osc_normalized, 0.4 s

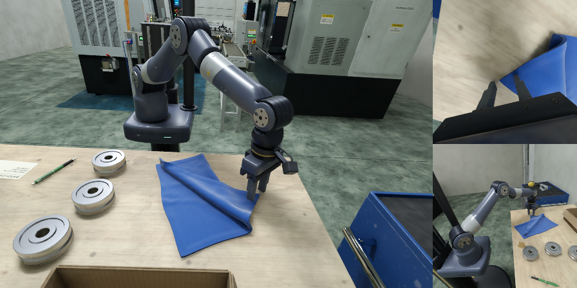R 550 397 918, 0 0 -100, 69 -72 0, 40. Camera 991 264 1322, -86 3 -51, 0 100 6

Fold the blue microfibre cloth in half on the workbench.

[-0.002, -0.002, -0.040, 0.000, 0.000, 0.000, 0.27]
